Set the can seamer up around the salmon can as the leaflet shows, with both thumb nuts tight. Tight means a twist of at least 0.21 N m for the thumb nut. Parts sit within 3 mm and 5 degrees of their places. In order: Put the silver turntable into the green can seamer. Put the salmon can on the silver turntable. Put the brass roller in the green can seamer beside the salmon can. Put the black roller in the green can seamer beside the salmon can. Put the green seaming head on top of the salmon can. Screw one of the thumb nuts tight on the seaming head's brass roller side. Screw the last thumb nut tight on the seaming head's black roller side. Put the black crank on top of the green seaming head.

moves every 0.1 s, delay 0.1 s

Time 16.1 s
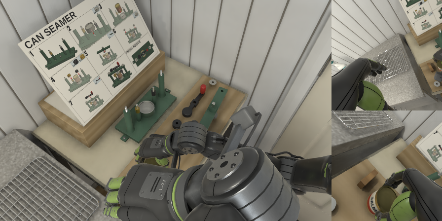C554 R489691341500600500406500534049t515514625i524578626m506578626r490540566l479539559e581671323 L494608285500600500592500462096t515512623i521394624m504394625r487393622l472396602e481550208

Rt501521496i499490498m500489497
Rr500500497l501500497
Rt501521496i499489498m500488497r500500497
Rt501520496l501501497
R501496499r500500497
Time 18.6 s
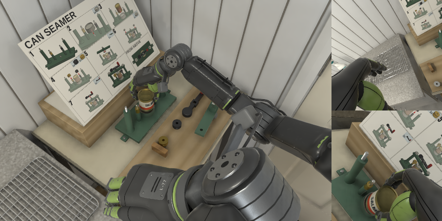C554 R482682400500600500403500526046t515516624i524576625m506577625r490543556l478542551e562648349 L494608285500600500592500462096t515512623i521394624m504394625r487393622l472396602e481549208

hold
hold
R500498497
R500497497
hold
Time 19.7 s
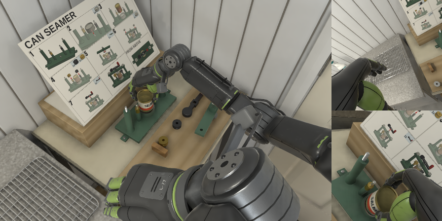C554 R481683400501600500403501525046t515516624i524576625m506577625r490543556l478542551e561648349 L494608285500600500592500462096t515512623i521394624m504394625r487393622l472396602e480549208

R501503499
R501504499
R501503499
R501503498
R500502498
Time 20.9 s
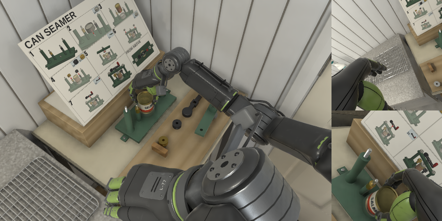C554 R480685400501600500403501525048t515514624i524577625m506577626r490543556l478542551e561648349 L494608285500600500592500462096t515512623i521394624m504394625r487393622l472396602e480549208

R501486497500502500500t500493500i500509500m500509499r500499502l500499501
R502473495500504500500t500493500m500508500r500496504l501497503
R507466486500507500500t500496500i500505500m500505500r500499505l501498505
R513467474500509500500t500499500r500499503
R518482463499510500500t500501500r500501504l500500502e519520488
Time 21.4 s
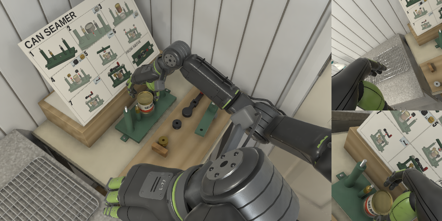C554 R482674396501600500406501533065t515507624i524586625m506586625r490541560l479539555e565650349 L494608285500600500592500462096t515512623i521394624m504394625r487393622l472396602e480549208

R521498457499510500500r500501503l500500502e522525481
R522509454499509500500r500501503
R521513455500509500500r500500502l500500502
R518523460499509499500
R515532468499509499500r500499501l500500502
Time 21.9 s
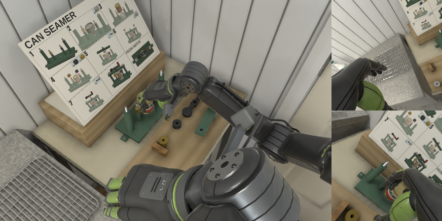C554 R493676374500600500413500549064t515507624i524586625m506586625r490542564l478539558e579663336 L494608285500600500592500462096t515512623i521394624m504394625r487393622l472396602e480549208

R509532480500507500500r500499501
R504525491500504500500
R501514497r500499501
Rl501500500
R500500499
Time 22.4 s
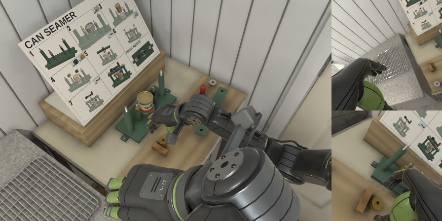C554 R497689367500600499418501557064t515507624i524586625m506586625r490540566l478539559e583668329 L494608285500600500592500462096t515512623i521394624m504394625r487393622l472396602e480549208

hold
R501500498t500506500i500494500m500494500
R502508499t500512500i500488500m500488500
R502517500501500501500t500502500i500496500m500495500
R501521500t500506500i500498500m500498500r500500499
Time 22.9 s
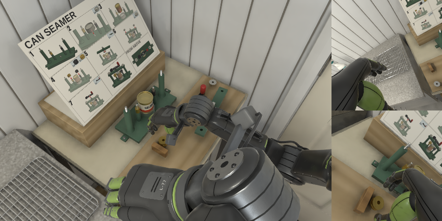C554 R497692367500600500418500557048t515515624i524578625m506578625r490540566l479539559e585668328 L494608285500600500592500462096t515512623i521394624m504394625r487393622l472396602e480549208

R501519499t500503500i500496500m500496500r500501500
R501511499i500495500
R501503499t500501500i500499500m500499500
Rt501509499i499496500m500496499r500500499l500500499
Rt500502500i500499500m500499500r500499500l500500501
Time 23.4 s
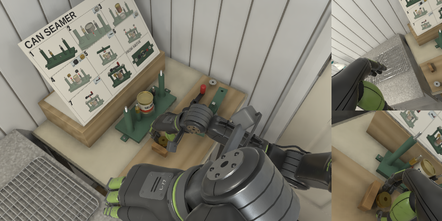C554 R497699367500600500418500557042t515518624i524575625m506575625r490541566l479539559e586669326 L494608285500600500592500462096t515512623i521394624m504394625r487393622l472396602e480549208

Rt500505499i500496499m500496499r500500499l500500499
Rt500497500i500501500m500501500r500500501l500500501
Ri500501500
hold
hold
Rt500504500i500496500m500496500
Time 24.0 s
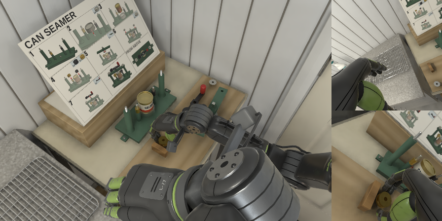C554 R497699367500600500418500557039t515520624i524573625m506574625r490540566l479539560e586669326 L494608285500600500592500462096t515512623i521394624m504394625r487393622l472396602e480549208

hold
Rt500504500i500496500
Rt500503500i500496500m500501500
Rt500503500i500496500
Rt499503500i500498500
Rt499503500i500501500
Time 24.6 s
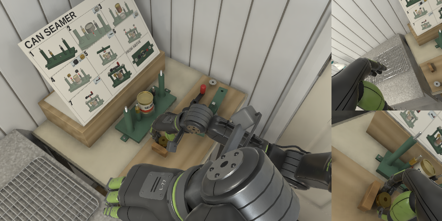C554 R497699367500600500418500557029t516525624i524568625m506572625r490540566l479539560e586669326 L494608285500600500592500462096t515512623i521394624m504394625r487393622l472396602e480549208

Rt500502500i500498500m500499500r500500499l500500499
R501499500t501506499i499495499m500497500r500500497l500500498
Rt501504499l501500497
Rt501506499i499495499m500497500r500500497
Ri500495499m500497499r500500497l501501497
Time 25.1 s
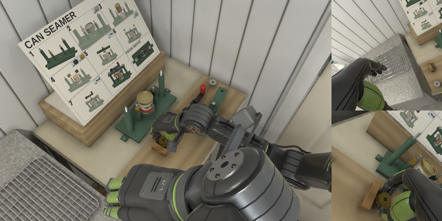C554 R497699367500600500418500557027t515526624i523567625m506570625r490540563l479539557e586669326 L494608285500600500592500462096t515512623i521394624m504394625r487393622l472396602e480549208

Rt500508498i500494499
Rt501510498m500497499r500500497l500500498
R501496499r500500497l500500498
R500486499500499500500i499493498m500496499l500500498
R499474500500496500500r499501497l500501498
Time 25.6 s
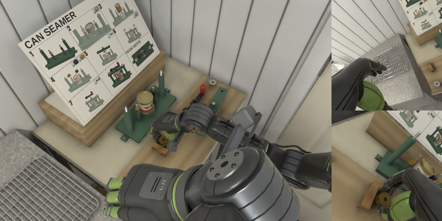C554 R497695368500600500417500556026t515527624i524567626m506569625r491540559l479540553e586669327 L494608285500600500592500462096t515512623i521394624m504394625r487393622l472396602e480549208

R495464504500494500500
R489458510500493500500
R482459517500491500500t501512497m500496499r500501499l500501499
R477466523500490499500t501514496i498492498m500495498
R474471528500491500500t501515496r500501499l500501499
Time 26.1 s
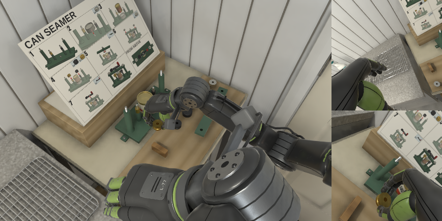C554 R489678375500600500410500544026t515527624i524566625m506569625r490542557l478541552e575660340 L494608285500600500592500462096t515512623i521394624m504394625r487393622l472396602e480549208

R472475530500491500500t502514496r500501499
R472480529501491500500
R474486526501491501500r500501499
R483500517501493501500
R492512508501495501500
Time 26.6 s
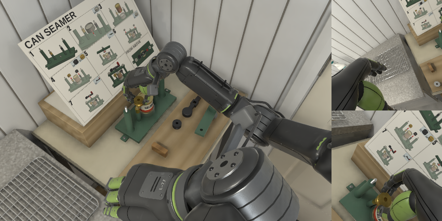C554 R475671389501600500404501528025t515527624i524567625m506569625r490543556l478542551e560647348 L494608285500600500592500462096t515512623i521394624m504394625r487393622l472396602e481549208

R498511501
hold
R501499499500500500500
hold
hold
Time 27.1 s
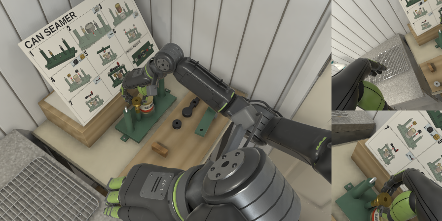C554 R475674390500600500403500526025t515527624i524567625m506569625r490543556l478542551e559648348 L494608285500600500592500462096t515512623i521394624m504394625r487393622l472396602e481549208

hold
R500499498500500501500
R500499498500500502500
R500501499
R500503499
R501504498
